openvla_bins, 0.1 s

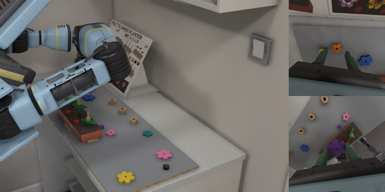R -214 -36 1440, -1 90 44, 1 44 -90, 52. L -271 -81 1827, -1 90 44, 34 42 -84, 54. Base. Camera 784, 1 -90 -44

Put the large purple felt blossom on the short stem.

128 136 116 128 128 128 109 128 128 128 128 128 128 125 128 128 128
